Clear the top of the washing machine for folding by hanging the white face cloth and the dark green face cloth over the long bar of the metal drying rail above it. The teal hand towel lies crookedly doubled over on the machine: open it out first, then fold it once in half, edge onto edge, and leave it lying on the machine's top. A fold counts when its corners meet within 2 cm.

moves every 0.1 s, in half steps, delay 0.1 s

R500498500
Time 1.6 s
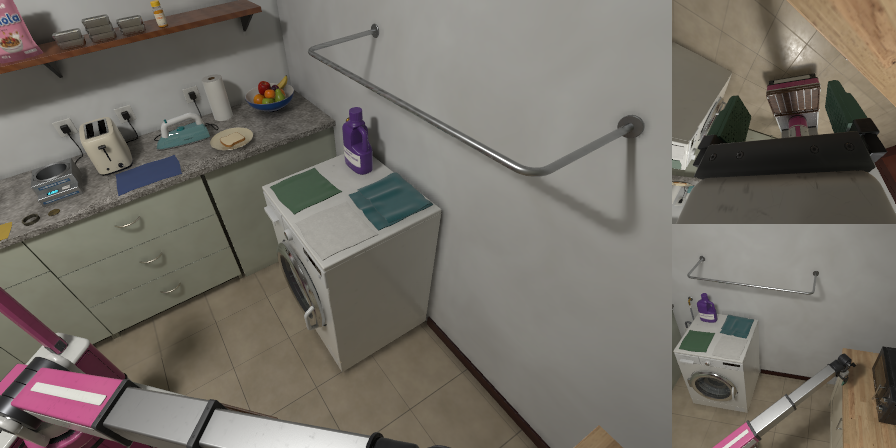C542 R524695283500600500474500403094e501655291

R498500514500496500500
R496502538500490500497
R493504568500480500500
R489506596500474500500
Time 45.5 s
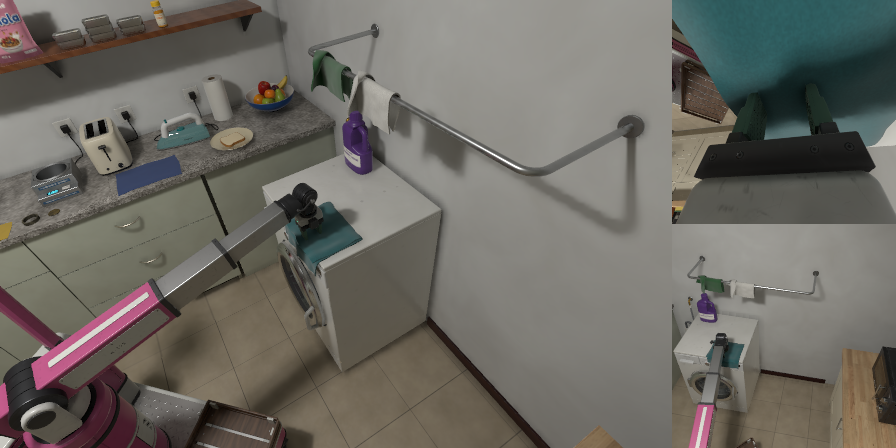C542 R456743507500600500586500550050e437698491

hold
hold
hold
hold
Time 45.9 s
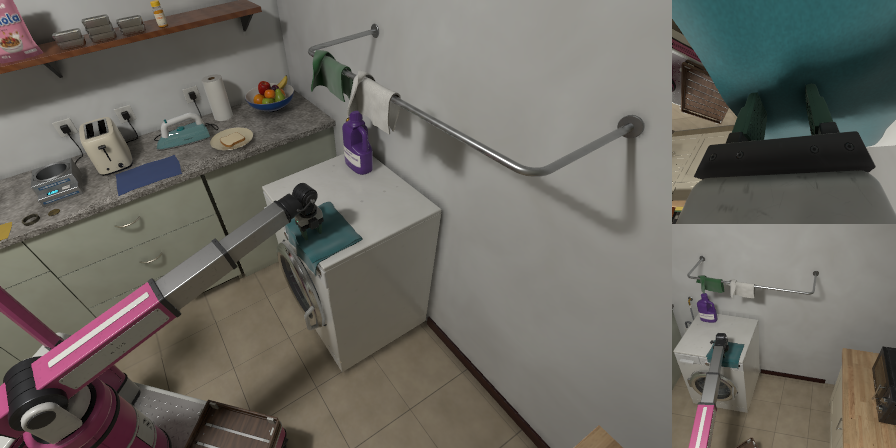C542 R456743507500600500586500550050e437698491

hold
hold
hold
hold
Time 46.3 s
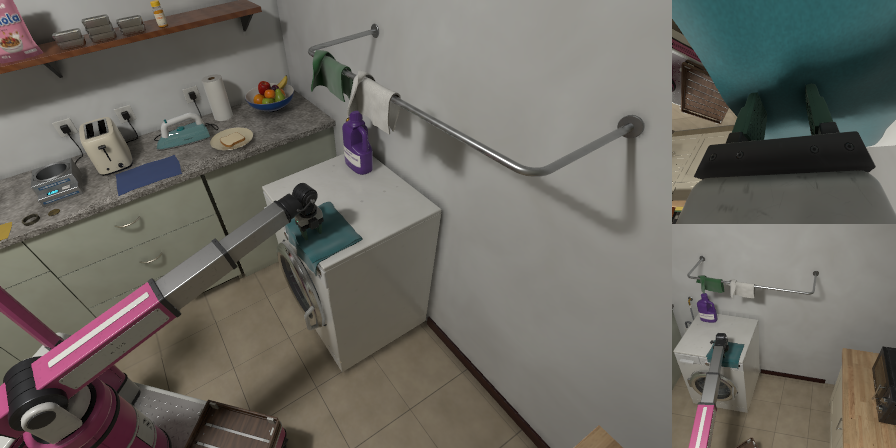C542 R456743507500600500586500550050e437698491

hold
hold
hold
hold
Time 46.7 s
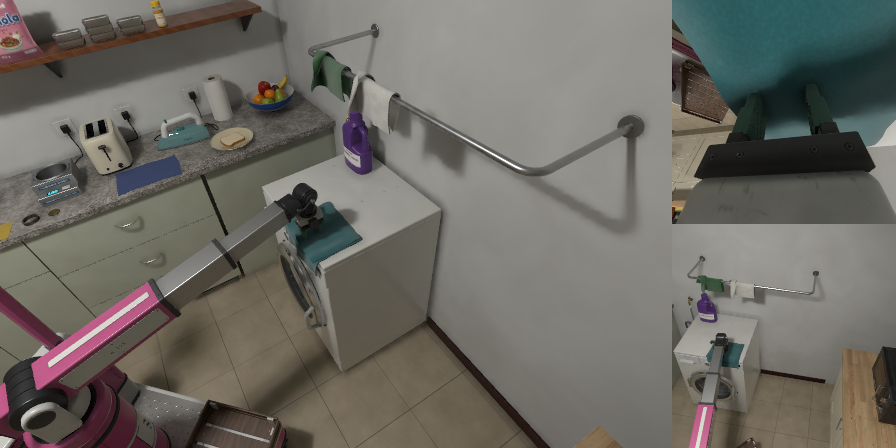C542 R456743507500600500586500550050e437698491

hold
hold
hold
hold
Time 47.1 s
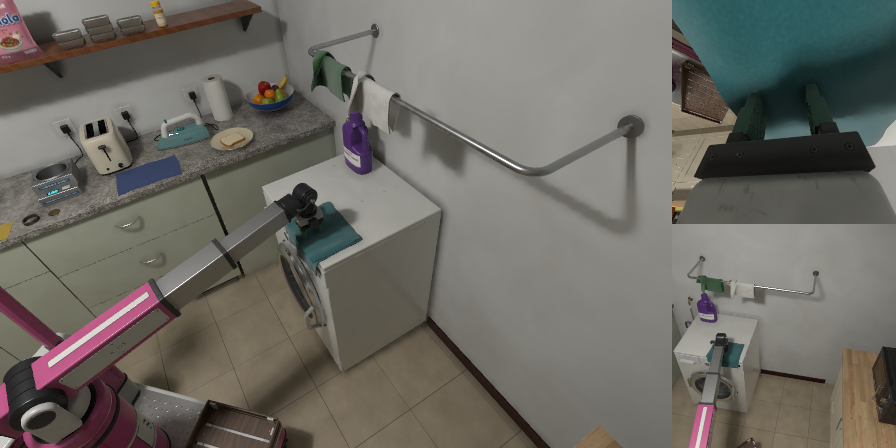C542 R456743507500600500586500550050e437698491

hold
hold
hold
hold
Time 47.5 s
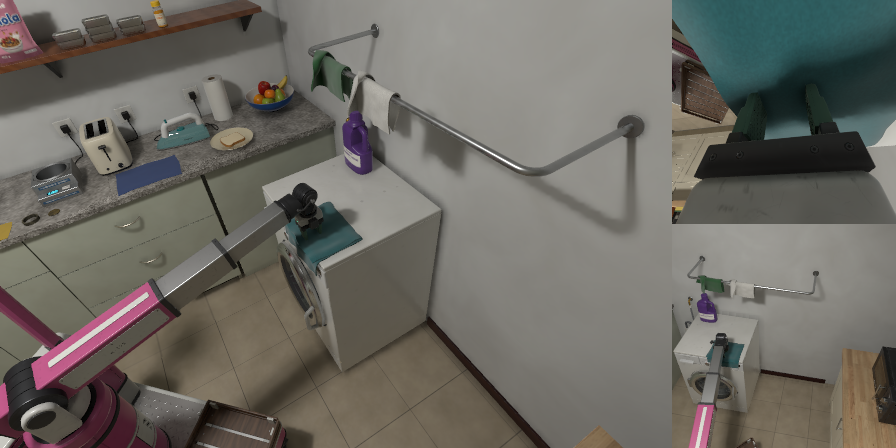C542 R456743507500600500586500550050e437698491

hold
R504476500508500484500
R504452500518500468497
R490448492525500456500
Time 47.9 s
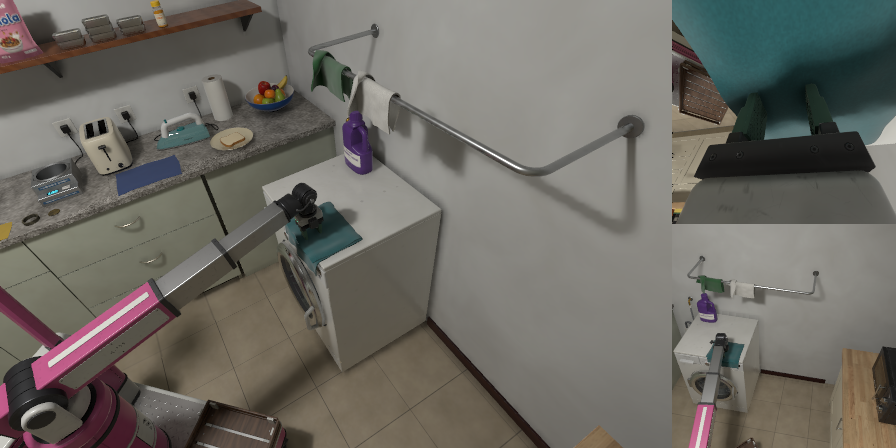C542 R456740507507600504586492550050e432694488

R476456484529500450495
R456470475531500446500
R442486469531500446500
R440498469531500446500
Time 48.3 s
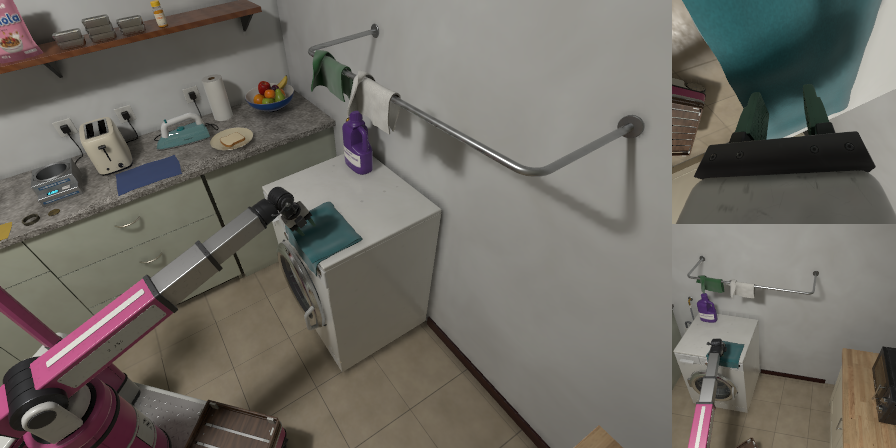C542 R450732503542587524576451544045e407696473

R448506471531502446500
R464512478529502446500
R476516486529500446496
R486518490529500450500
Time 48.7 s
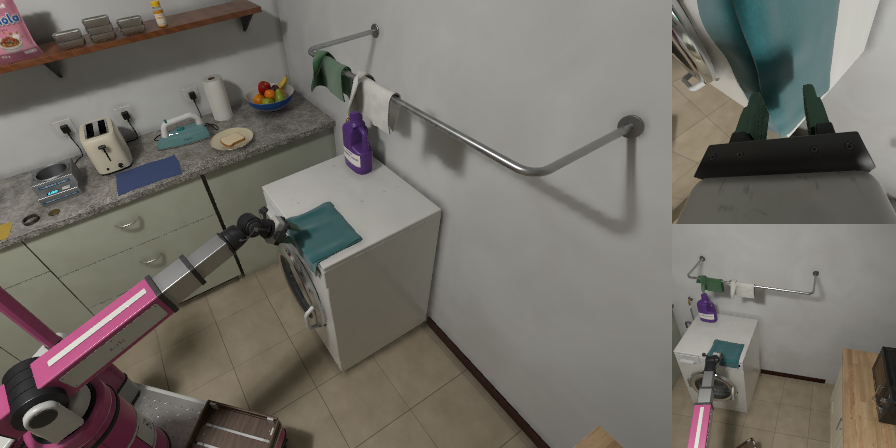C542 R441734498568562539554421531045e389707462

R488520490527500454500
R490518492520500462500
R492512496514498474500
R496508496510500480500
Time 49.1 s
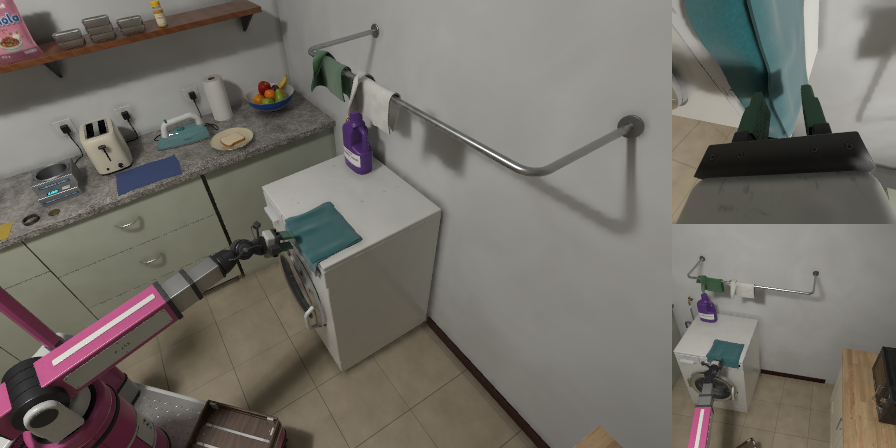C542 R438739497584525548522403513041e378728455

R496508494510500482500
R496506496510500484500
R496504496508500488500
hold
